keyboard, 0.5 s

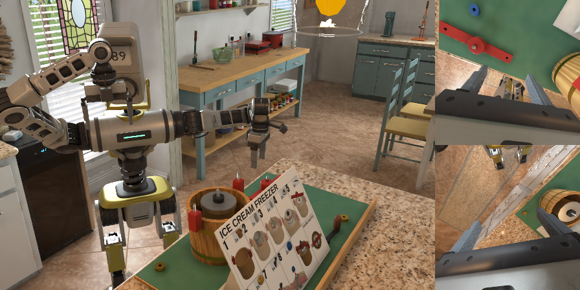R -319 398 1043, 0 100 0, 94 0 33, 110. L 149 627 1253, 0 100 -1, -44 -1 -90, 76. Base. Camera 824, 0 41 91, 100 0 0

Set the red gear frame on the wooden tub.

L> d36 f44 w65 e10
